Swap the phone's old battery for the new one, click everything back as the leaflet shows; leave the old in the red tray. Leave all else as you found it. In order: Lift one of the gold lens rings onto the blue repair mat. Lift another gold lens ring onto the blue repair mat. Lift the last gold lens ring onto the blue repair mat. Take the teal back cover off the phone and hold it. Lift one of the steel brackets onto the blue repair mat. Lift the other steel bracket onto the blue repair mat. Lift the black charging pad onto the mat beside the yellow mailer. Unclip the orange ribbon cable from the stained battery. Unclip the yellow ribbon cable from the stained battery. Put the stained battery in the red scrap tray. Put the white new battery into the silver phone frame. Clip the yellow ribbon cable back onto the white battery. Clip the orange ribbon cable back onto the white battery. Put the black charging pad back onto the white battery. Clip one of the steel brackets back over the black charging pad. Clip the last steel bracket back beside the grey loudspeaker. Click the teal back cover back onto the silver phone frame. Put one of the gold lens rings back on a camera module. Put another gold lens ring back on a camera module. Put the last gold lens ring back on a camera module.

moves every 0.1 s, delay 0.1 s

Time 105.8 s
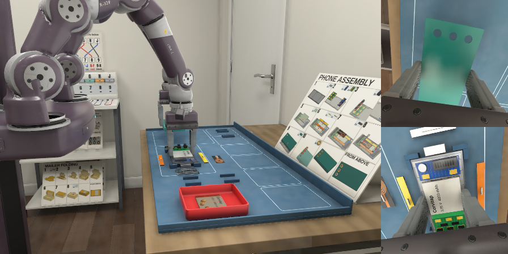C513 R491577477500600500401500483057e458464453 L481567537500600500599500516075e440455525

R499502498
R500502498
hold
hold
hold
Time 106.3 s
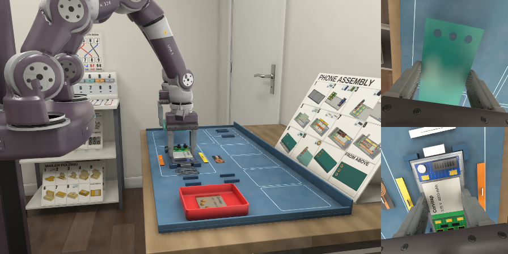C513 R491578477500600500401500484057e458464453 L481567537500600500599500516075e440455525

R500502498
R500503498
hold
R500504499
hold
R500505499
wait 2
R500503499500500500490
R500501499500500500514
R500500499500500499510
hold
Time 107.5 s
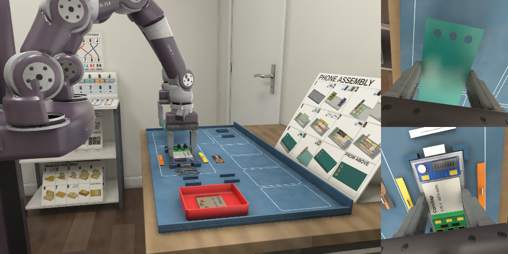C513 R492578477500600500401500484072e459464453 L481567537500600500599500516075e440455525

hold
hold
R499500499500500500500
hold
hold
R499495499
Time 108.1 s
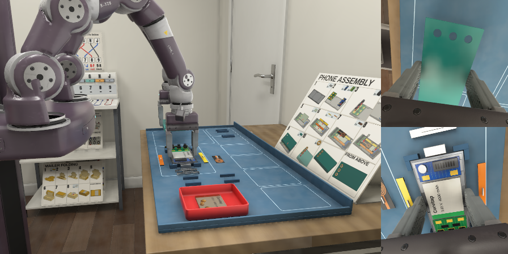C513 R492578477500600500401500484067e458464453 L481567537500600500599500516075e440455525

R499490499
R503488500
R507489501500500500488
R513493502
R517497502500500500485
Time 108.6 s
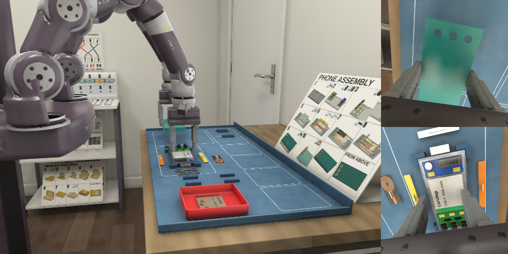C513 R495573478500600500401500484055e458462452 L481567537500600500599500516075e440455525

R519499502
R519500503500500500486
R519499503
R518499503500500499487
R514503502
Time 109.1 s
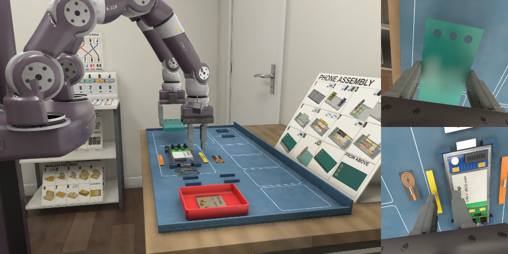C513 R504573479500600499401500484015e463466452 L481567537500600500599500516075e440455525

R509508502500500499496
R504510501
R501510500501500500500
R499506499
hold
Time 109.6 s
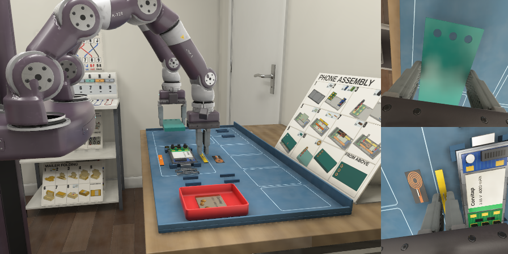C513 R508578480500600500401500484010e466471454 L481567537500600500599500516075e440454525

hold
R499500500
R500502500
R500504500
R500504499
R499503499
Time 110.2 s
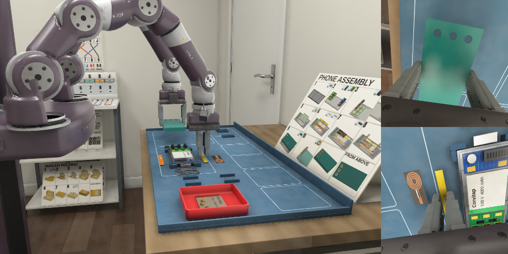C513 R508579480500600500401500484010e467472454 L481567537500600500599500516075e440455525

R499502500
R499501500
hold
hold
R499499498
R499499498500499500490
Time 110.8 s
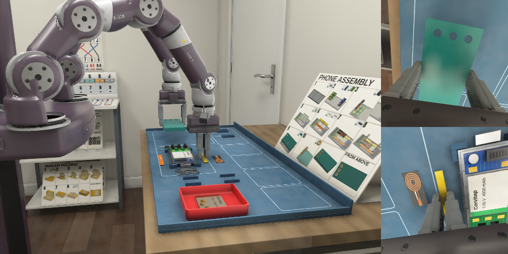C513 R508580480500600500401500484010e467473454 L481567537500600500599500516075e440455525

hold
hold
hold
hold
hold
R499494499
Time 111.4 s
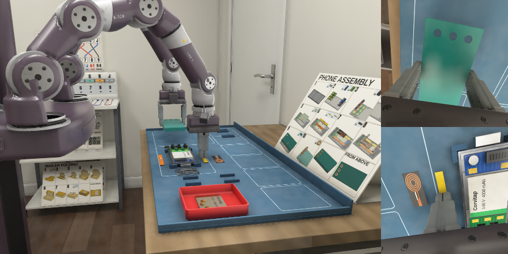C513 R508580480500600500401500483001e467473454 L481567537500600500599500516075e440455525

R499489499
R497484499
R494483499
R488488498500501500500
R482495496
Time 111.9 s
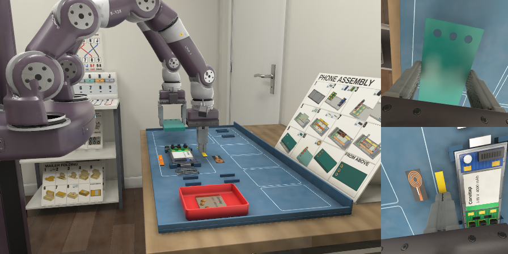C513 R507575480500600500401500483001e465469453 L481567537500600500599500516075e440455525

R479499495
R480501495
R485503496
R490504497
R495503498
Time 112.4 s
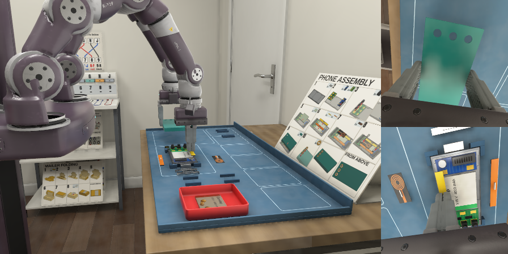C513 R498574478500600500401500484001e460464452 L481567537500600500599500516075e440455525

hold
hold
R499499500
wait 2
R499499500
R498500501
hold
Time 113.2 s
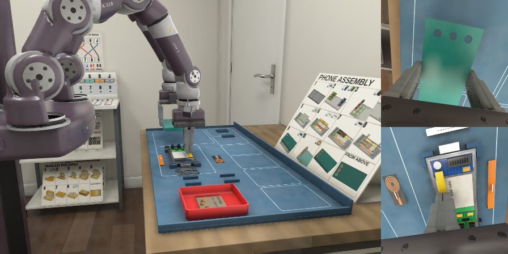C513 R497575478500600500401500484001e460464452 L481567537500600500599500516075e440455525

R499500500
R499500500
hold
hold
hold
R499500499
hold
R499500499
R499500499
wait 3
R499500499
R499501499
R499502499
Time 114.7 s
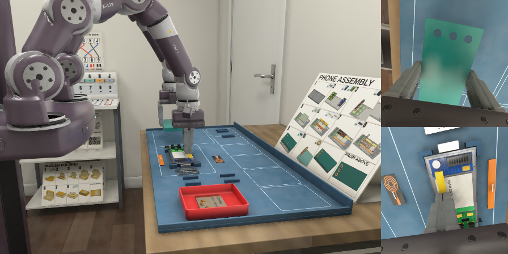C513 R496576478500600500401500484001e460465453 L481567537500600500599500516075e440455525

R499502499
R499502499
hold
hold
hold
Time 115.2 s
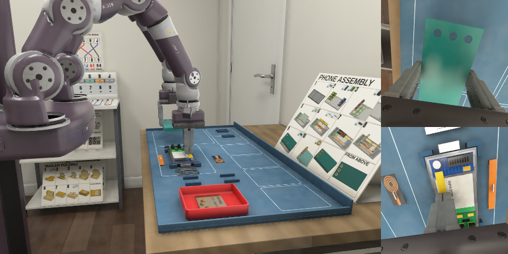C513 R497576478500600500401500484001e460465453 L481567537500600500599500516075e440455525

R499501499
hold
R499500500
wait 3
R500499499
hold
R499499500
hold
hold
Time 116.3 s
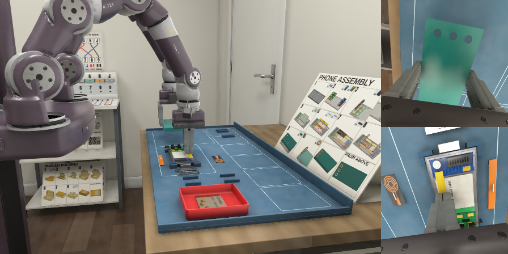C513 R497576478500600500401500484001e460465453 L481567537500600500599500516075e440455525

hold
R499499500500500500514
R499499500500500500509
hold
R499499499
hold
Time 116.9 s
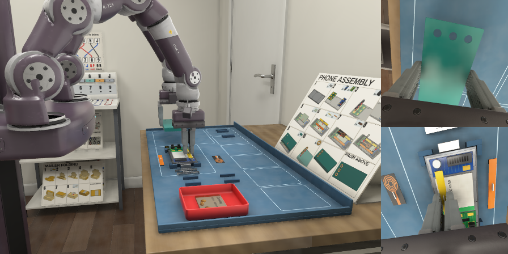C513 R496576479500600500401500484009e460465453 L481567537500600500599500516075e440455525

hold
R497495499
R493491498
R486492498
R480497497
R476499496
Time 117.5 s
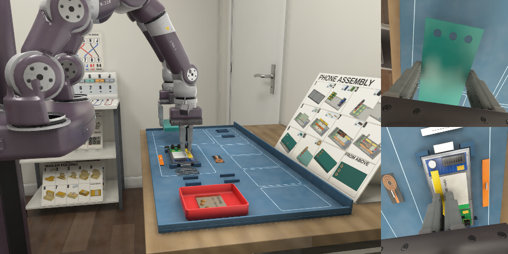C513 R494574478500600500401500484009e458462452 L481567537500600500599500516075e440455525

R474499495
R474499494
R475500494
R476502495
R479506495
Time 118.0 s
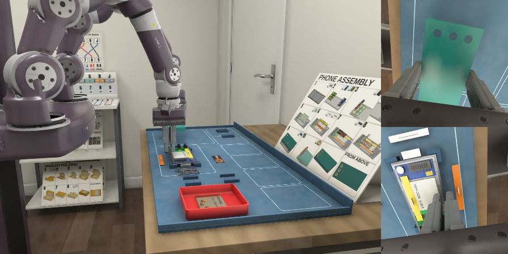C513 R479574476500600500401500484009e450458452 L481567537500600500599500516075e440455525

R487510497
R495512498
R499508499
hold
hold
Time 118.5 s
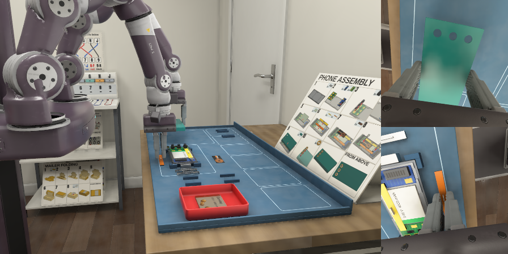C513 R475579475500600500401500484009e450460453 L481567537500600500599500516075e440455525

hold
R500500499
R500501500
R500501500
R500501499
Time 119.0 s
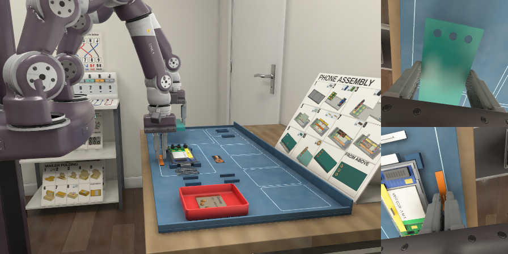C513 R475579475500600500401500484009e451460453 L481567537500600500599500516075e440455525

R500501499
R499501499
hold
hold
hold
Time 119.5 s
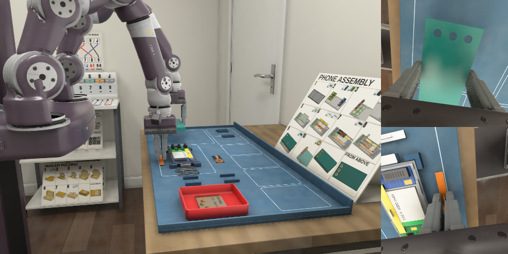C513 R475580475500600500401500484009e451460453 L481567537500600500599500516075e440455525

R500501500
R500501500500500499491
R499501499
hold
hold
hold
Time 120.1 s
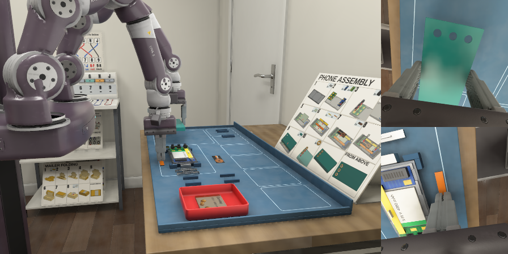C513 R475580475501600500401501484001e451461454 L481567537500600500599500516075e440455525

hold
R499492499
R500486500
R506484501
R511486502
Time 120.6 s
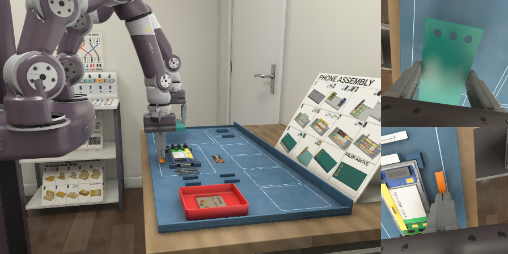C513 R475578475501600500401501484000e450459453 L481567537500600500599500516075e440455525

R518491502
R521497502
R519502502
R513505501500500500500
R506504501
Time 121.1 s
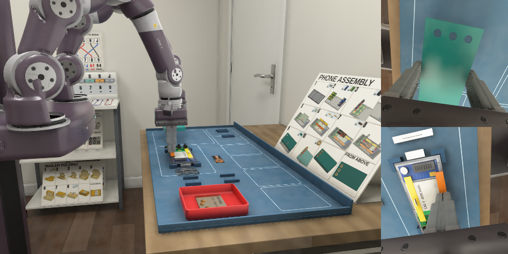C513 R484574476500600500401500484000e453459452 L481567537500600500599500516075e440455525

hold
hold
R499499499
hold
hold
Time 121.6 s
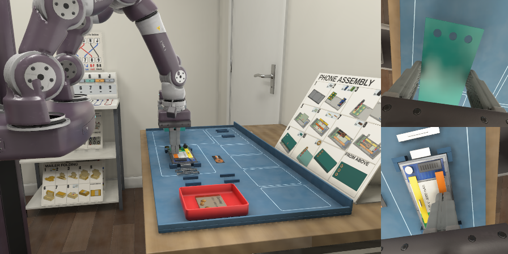C513 R486575476500600500401500484000e455461452 L481567537500600500599500516075e440455525

hold
hold
R499500499
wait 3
R500500500500499500500
R500501500
R500501500
R500501500
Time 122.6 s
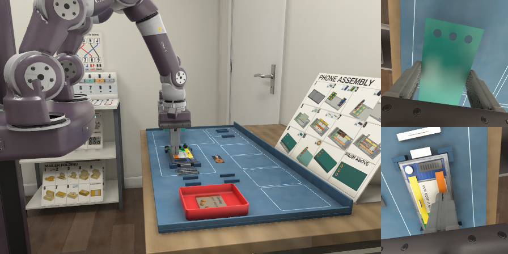C513 R486576477500600499401500483000e455461452 L481567537500600500599500516075e440455525

R500502500
R499502500
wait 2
R499501500
R499499500
R499498500
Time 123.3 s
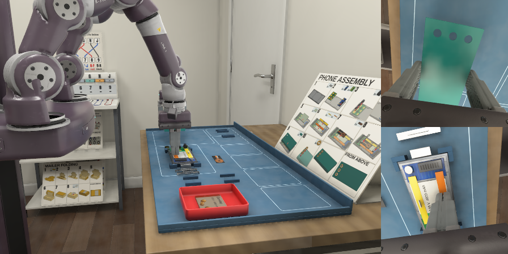C513 R486576477500600499401500483000e455461453 L481567537500600500599500516075e440455525

R499497500
hold
hold
hold
hold
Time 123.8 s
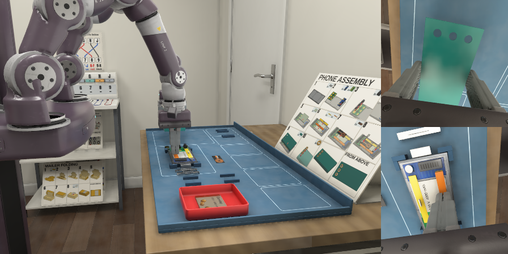C513 R486576477500600499401500483000e455461452 L481567537500600500599500516075e440455525

R500497499
R500495499
R499497498
R499501498
hold
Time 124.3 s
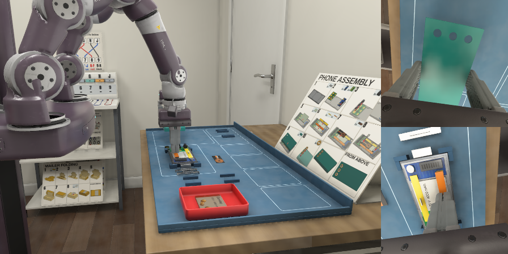C513 R486575477500600500401500483000e454460452 L481567537500600500599500516075e440455525

R500501499
hold
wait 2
R498500500
R498500501
R499501500500501500500
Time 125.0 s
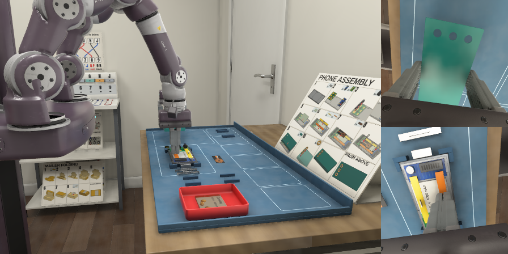C513 R486576477500600499401500483000e455461452 L481567537500600500599500516075e440455525

R499501500
R499502499
R499502499
R499502499
R499502500
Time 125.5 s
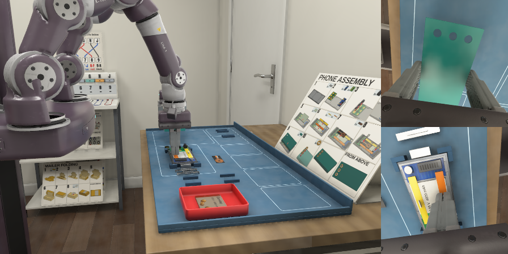C513 R486576477500600499401500484000e455461453 L481567537500600500599500516075e440455525

hold
hold
R499501499
hold
R499500499
R499499499
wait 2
R499499500500500500514
R499499500500500500510
hold
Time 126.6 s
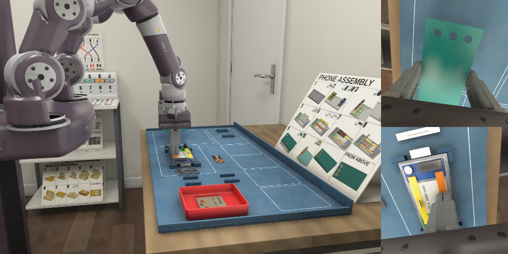C513 R486576477500600499401500484014e455461453 L481567537500600500599500516075e440455525

R499499499
hold
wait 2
R501494500
R503490500
R509491499
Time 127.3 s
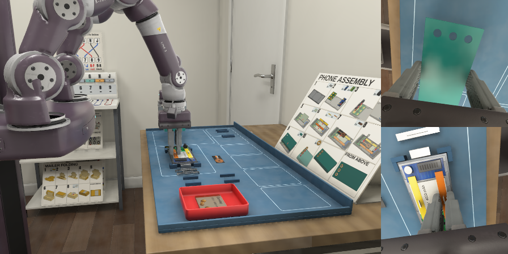C513 R486576477500600499401500484011e455461452 L481567537500600500599500516075e440455525

R516495499
R520498499
R522500500501500500500
R523500500
R524500500
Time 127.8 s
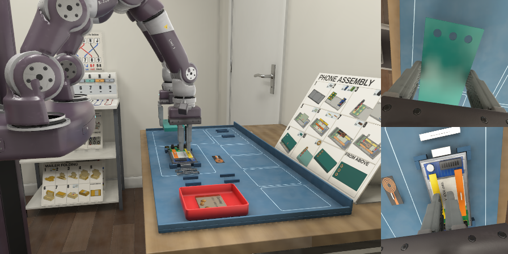C513 R495573477500600500401500484011e458462451 L481567537500600500599500516075e440455525

R524499500501500499500
R524499500502499499500
R524499500
R524499501502500500500
R524500501
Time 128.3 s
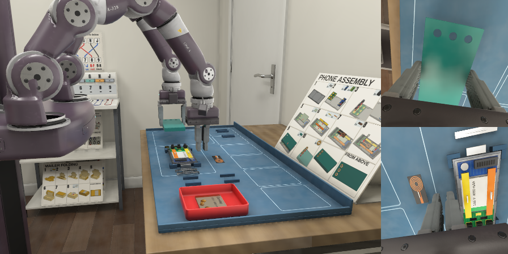C513 R508573477500600502401500483011e465467450 L481567537500600500599500516075e440455525

R523501501
R518504500501500500500
R513508500
R506511499501500499500
R501512499501500499500
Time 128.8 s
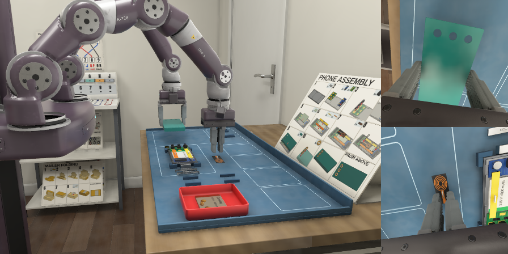C513 R519576478499600504401499483011e472474450 L481567537500600500599500516075e440454525

R499507499
R499502499
hold
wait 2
R499500500
R499501500
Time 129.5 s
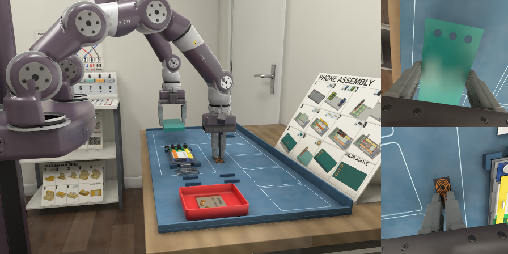C513 R520579478499600505401500483011e473477450 L481567537500600500599500516075e440454525

R499502499
R499502499
hold
R499500500
hold
hold
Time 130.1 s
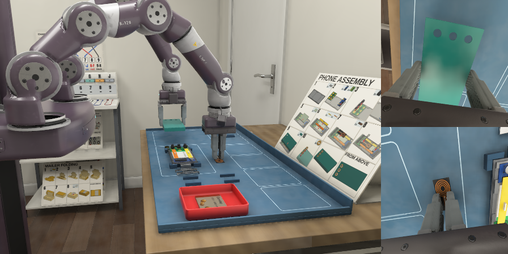C513 R519580478499600504401500483011e473477450 L481567537500600500599500516075e440454525

hold
R498500500
R498500500500499500490
hold
hold
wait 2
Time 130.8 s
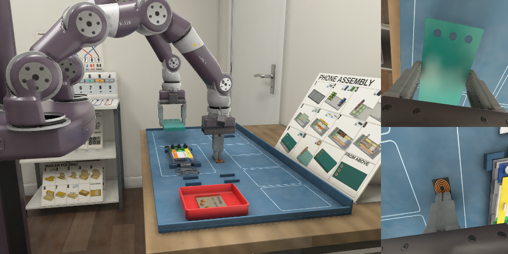C513 R519580478499600504402500482001e473477451 L481567537500600500599500516075e440454525

hold
R499494499
R498488498
R496483499
R492483501
R486489503499501500500
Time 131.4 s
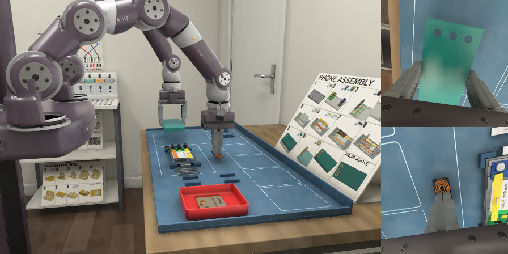C513 R518575478500600505402500482001e471474450 L481567537500600500599500516075e440455525

R480495503498501500500
R476498503498501500500
R474498504498501500500
R473499504
R473499504499501500500
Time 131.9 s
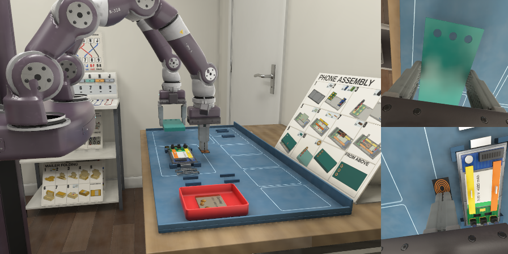C513 R507573480500600502401500484001e465468452 L481567537500600500599500516075e440455525

R474500504499501500500
R476500505499500500500
R477500504499500500500
R479500503
R484502503
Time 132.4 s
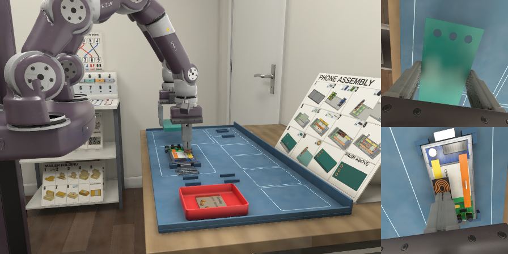C513 R494574483501600500401501485001e458464454 L481567537500600500599500516075e440455525

R488505502
R494503501
hold
R499499499
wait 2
R500500500
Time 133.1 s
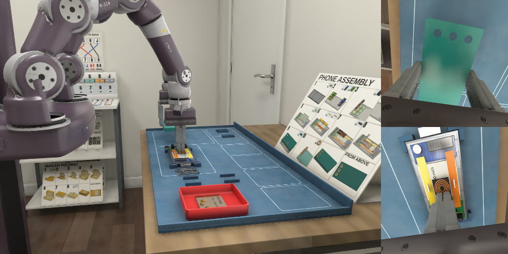C513 R490575484501600500401501485001e456464456 L481567537500600500599500516075e440455525

R500501500
R500501499
R499501499
R499502499
R499502499
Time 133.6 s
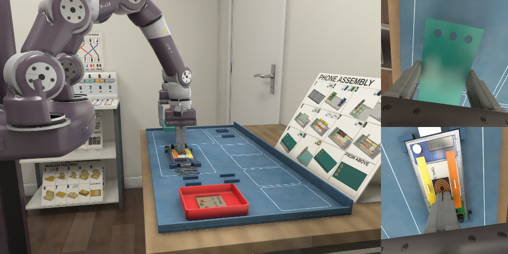C513 R490576484501600500401500485001e457464456 L481567537500600500599500516075e440455525

R499502499
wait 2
R499501499
R499500499
R499499499
R499498499
hold
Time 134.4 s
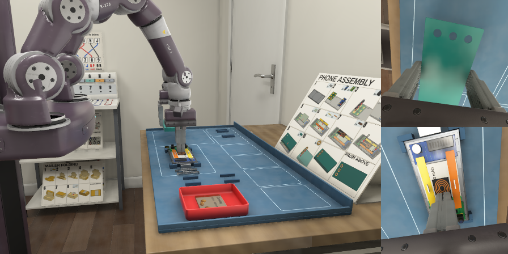C513 R490576484500600500401500485001e457464456 L481567537500600500599500516075e440455525

hold
R499498499500499500514
R499498499500499500509
hold
hold
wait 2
